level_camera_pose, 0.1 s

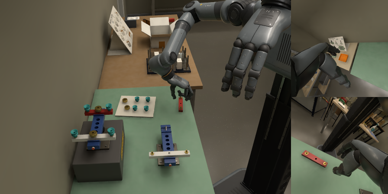R 143 768 1077, 1 100 0, 99 -1 -15, 43, tips 17 17 124, 26 76 125, 6 76 125, -13 40 67. L 192 287 471, 0 100 0, 65 0 76, 96, tips 17 13 122, 29 -106 123, 6 -107 125, -18 -107 121. Base. Camera 875, -2 58 82, 100 4 0
R536692519501600500599499485043t500500500i500500500m500500500r500500500 L548572368500600500565500576096t500500500i500500500m500500500r500500500 B500500500

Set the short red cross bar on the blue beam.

R537701523501600500599499489043
